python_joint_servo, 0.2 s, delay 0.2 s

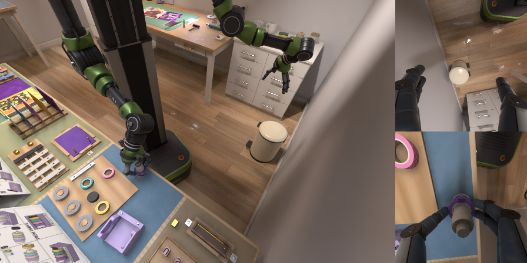R joints -9 -5 82 -40 -75 -88, 431 -232 51, 0 2 -100, -28 96 2, 42, tips 0 -30 145, 12 29 146, -12 30 146. L joints 41 33 51 -27 -113 -45, 443 594 168, 0 0 -100, -100 0 0, 126, tips 0 75 145, 12 -74 147, -12 -74 147. Torso joints 843. Base. Camera 882 -278 761, -51 40 -76, 59 81 3
right.servo_j([-0.152, -0.082, 1.432, -0.695, -1.308, -1.531])
right.gripper.move(0.042)
right.move_thumb(0.000, -0.030, 0.145)
right.move_index(0.012, 0.029, 0.146)
right.move_middle(-0.012, 0.030, 0.146)
left.servo_j([0.712, 0.569, 0.888, -0.474, -1.979, -0.785])
left.gripper.move(0.126)
left.move_thumb(0.000, 0.075, 0.145)
left.move_index(0.012, -0.074, 0.147)
left.move_middle(-0.012, -0.074, 0.147)
torso.move(0.843)
base.move(0.000, 0.000, 0.000)

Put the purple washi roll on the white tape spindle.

right.servo_j([-0.150, -0.072, 1.387, -0.702, -1.280, -1.510])
right.gripper.move(0.028)
right.move_thumb(0.000, -0.019, 0.143)
right.move_index(0.012, 0.019, 0.144)
right.move_middle(-0.012, 0.019, 0.143)
